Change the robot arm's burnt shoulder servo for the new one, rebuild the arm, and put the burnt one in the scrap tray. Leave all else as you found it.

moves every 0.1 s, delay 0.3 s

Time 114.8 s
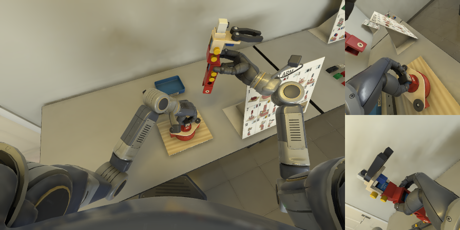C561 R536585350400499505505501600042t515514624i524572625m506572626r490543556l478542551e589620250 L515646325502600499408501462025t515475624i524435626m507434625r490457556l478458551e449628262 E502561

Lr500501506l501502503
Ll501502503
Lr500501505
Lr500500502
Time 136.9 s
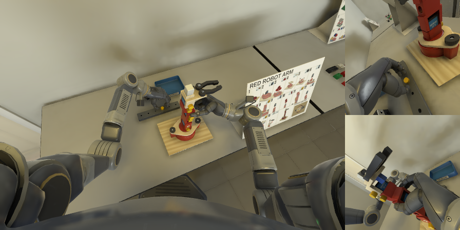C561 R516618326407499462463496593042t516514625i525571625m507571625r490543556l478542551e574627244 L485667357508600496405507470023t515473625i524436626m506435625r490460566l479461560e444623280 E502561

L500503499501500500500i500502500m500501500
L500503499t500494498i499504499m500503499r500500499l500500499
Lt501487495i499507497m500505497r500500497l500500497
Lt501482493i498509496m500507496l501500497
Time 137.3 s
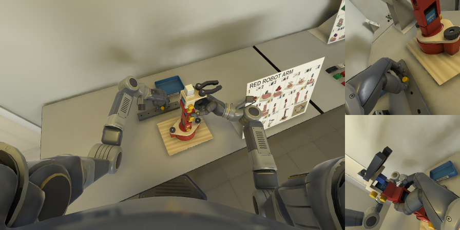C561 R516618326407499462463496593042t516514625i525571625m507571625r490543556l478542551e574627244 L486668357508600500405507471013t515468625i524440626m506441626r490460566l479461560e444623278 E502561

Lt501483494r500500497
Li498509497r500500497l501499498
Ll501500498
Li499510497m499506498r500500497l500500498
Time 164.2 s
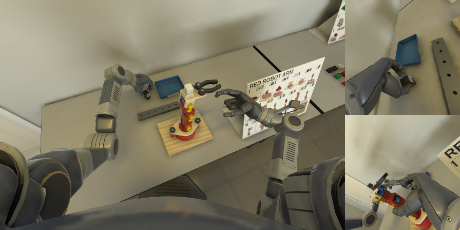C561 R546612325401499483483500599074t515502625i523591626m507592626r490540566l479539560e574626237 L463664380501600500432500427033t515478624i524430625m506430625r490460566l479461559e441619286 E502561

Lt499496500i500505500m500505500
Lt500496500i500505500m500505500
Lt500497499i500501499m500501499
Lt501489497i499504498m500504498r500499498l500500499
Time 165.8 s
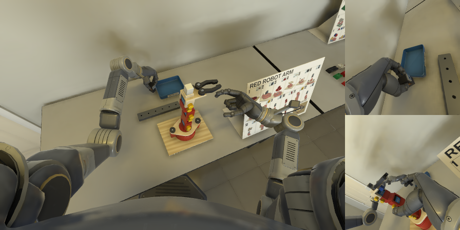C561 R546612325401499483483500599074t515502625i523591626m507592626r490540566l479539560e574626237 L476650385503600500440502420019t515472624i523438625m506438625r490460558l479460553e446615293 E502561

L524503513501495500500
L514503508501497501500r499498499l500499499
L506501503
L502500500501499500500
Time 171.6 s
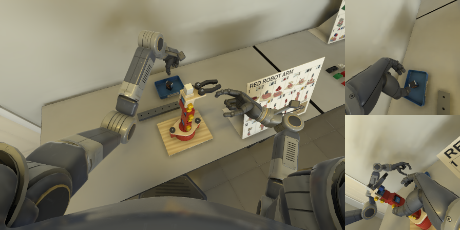C561 R546612325401499483483500599074t515502625i523591626m507592626r490540566l479539560e574626237 L499627387501600501453501412044t515483624i523423625m506424625r490460566l479461560e456608300 E502561

hold
hold
hold
hold
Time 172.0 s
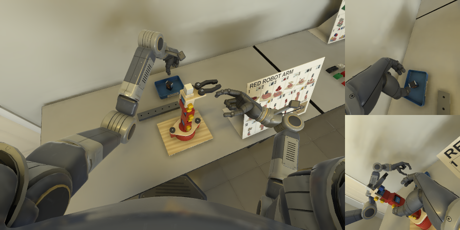C561 R546612325401499483483500599074t515502625i523591626m507592626r490540566l479539560e574626237 L499627387501600501453501412044t515483624i523423625m506424625r490460566l479461560e456608300 E502561

hold
hold
hold
hold
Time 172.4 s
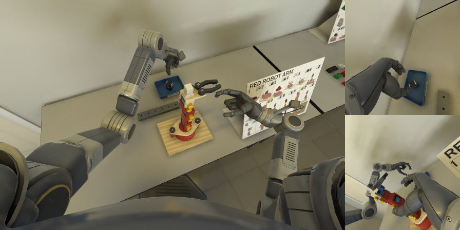C561 R546612325401499483483500599074t515502625i523591626m507592626r490540566l479539560e574626237 L499627387501600501453501412044t515483624i523423625m506424625r490460566l479461560e456608300 E502561

done
